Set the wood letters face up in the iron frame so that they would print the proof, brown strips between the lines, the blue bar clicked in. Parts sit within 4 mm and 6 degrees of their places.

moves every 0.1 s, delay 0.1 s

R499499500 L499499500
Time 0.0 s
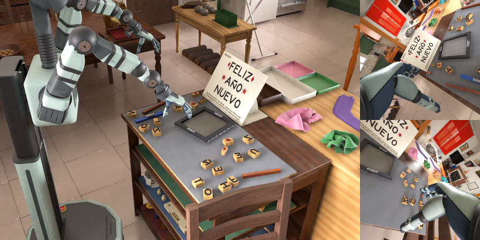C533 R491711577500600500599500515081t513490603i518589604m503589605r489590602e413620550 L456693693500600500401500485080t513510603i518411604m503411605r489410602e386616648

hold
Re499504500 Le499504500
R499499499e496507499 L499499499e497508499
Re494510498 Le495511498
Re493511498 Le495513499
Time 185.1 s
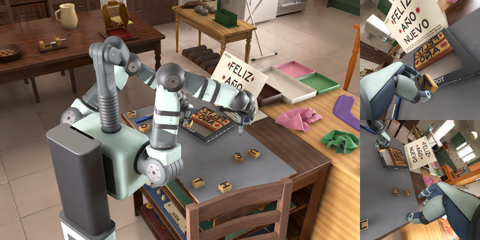C533 R554707548500600500539500592030t512510605i513568605m506536562r492534555e486633507 L505753629499600500463500407023t512485604i512436605m505463553r491464547e447660586

L540504498500523499500e509524513
L523507499500515499500
L509507498
L501506498500502499500
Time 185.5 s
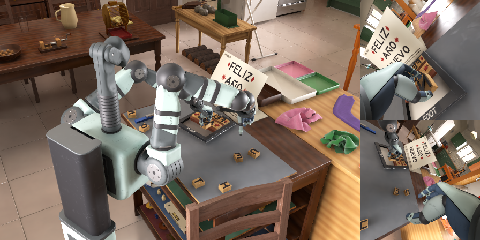C533 R554707548500600500539500592030t512510605i513568605m506536562r492534555e486633507 L526755628499600500429500429023t512485604i512436605m505463553r491464547e451670590

L498505499
L498504500
L498502500
L498501499
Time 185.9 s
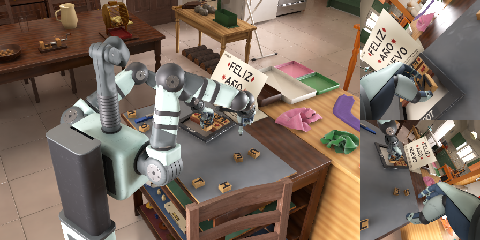C533 R554707547500600500539500592030t512510605i513568605m506536562r492534555e486633507 L527757628500600500428500431023t512485604i512436605m505463553r491464547e452671590

hold
L499500499
hold
hold
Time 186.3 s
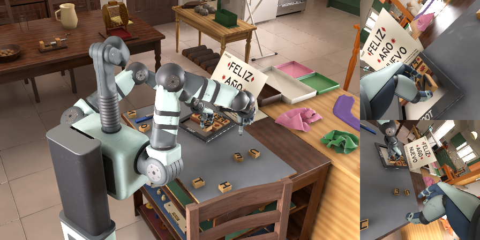C533 R554707548500600500539500592030t512510605i513568605m506536562r492534555e486633507 L527758627500600500428500431023t512485604i512436605m505463553r491464547e452671590

hold
L498506498
L497513497499500499500
L497515497
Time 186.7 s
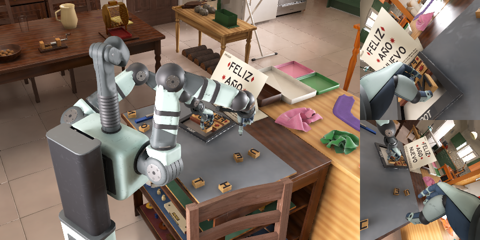C533 R554707547500600500539500592030t512510605i513568605m506536562r492534555e486633507 L527759627500600500428500431023t512485604i512436605m505463553r491464547e452672590

L499512499
L502506497
L503502495e503507501
L502502496e501507504
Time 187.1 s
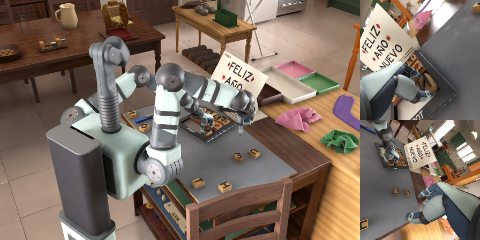C533 R554707548500600500539500592030t512510605i513568605m506536562r492534555e486633507 L527764626501600499428500431023t512485604i512436605m505463553r491464547e453675591

L500504499e500508506
hold
hold
hold
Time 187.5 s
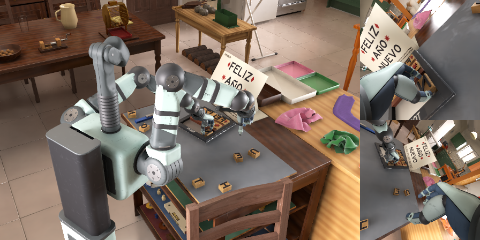C533 R554707548500600500539500592030t512510605i513568605m506536562r492534555e486633507 L528766625501600499428500431023t512485604i512436605m505463553r491464547e453677593

Lt501490499i502510499
Lt500497500i500503500
Lt500501500i500499500
hold
Lt500501500
Lt500502500i500499500
Ri500501500 L498499499t501503500
R499502502500503500500 L498493500i500499500
R501506504500506500500t500499500 L498487501t501504500i500499500
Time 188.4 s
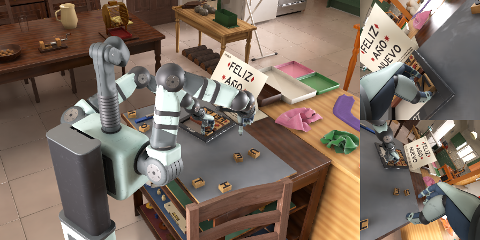C533 R554707548500600500539500592030t512510605i513568605m506536562r492534555e486633507 L528766625501600499428500431026t511486604i512433605m505463553r491464547e453677593

R503511509500512500500i500501500 L498484501
R506515513500518500500i500501500 L497483501t500501500i500501500m500501504r500501504
R510520518500525499500 L494482501i501501500m500501506
R511522520500528499500 L491483501t501499500m500501506r500501505
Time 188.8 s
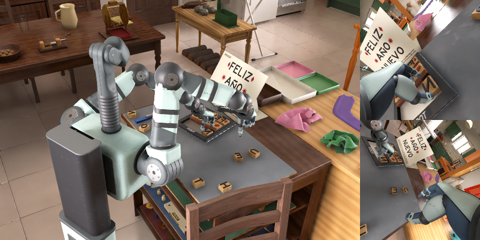C533 R555710550500600500551500586031t512509605i512569605m506536562r492534555e485635513 L528761625501600499428500431029t512489604i512432605m505463553r491464547e452673592

R507515513500520500500e499506515 L493489501m500500505r500501504
Re507495488 L497495500m500500504r500501504
Re512490474
Re514491473
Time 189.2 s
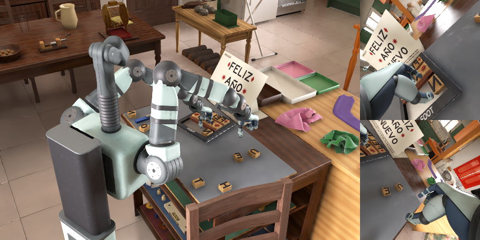C533 R560718557500600500575500566031t512509605i512570605m506536562r492534555e484637518 L526755626501600499428500431028t513489604i513433605m505464561r492466554e449669592

R500501500500501499500t500499500i500501500e516493477 L497499500
R504512510500514499500e510502505 L487496502500501500500
R510524521500528500500 L474492504
R513532528500536500500i500501500 L460484507500501500500
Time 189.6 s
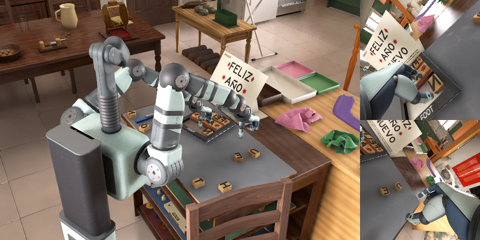C533 R561720557500600501580500560032t512508605i512570605m506536562r492534555e489634511 L524755626501600500427500431028t513489604i513433605m505464562r492466555e448668593

R514534529500538499500t500499500e513528550 L450477509500502500500
R514535527500538499500e524531542 L443470508
R514535526500538499500t500499500i500501500e529537540 L438466507500502500500
R515534525500538500500e527545543 L437463506500503501500
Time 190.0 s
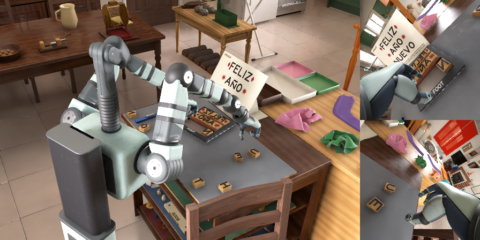C533 R567732568500600500598500518033t512508605i512571605m506536562r492534555e494645531 L508748629501600500426501433027t513489604i513433605m505464562r492466555e431654596

R516533526500538500500t500499500i500501500 L437461507
R516529526500537499500i500501500 L437462508500502501500
R515525524500534499500t500498500 L438464508500502501500
R511517518501525499500i500501500 L447471506500502501500
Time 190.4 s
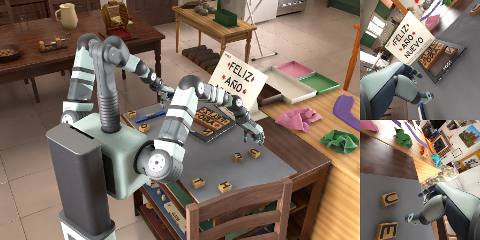C533 R573747579499600499593500463034t512507605i512572605m506536562r492534555e504666548 L482732633501600500424501435027t513489604i513433605m505464562r492466555e404642594

R506510511501516499500 L459478505
R505505507500511499500 L465482505500501501500e461506498
R504505506500509500500 L467482504500501501500e448524517
R502507505500507500500 L465481504499502501500e440542530
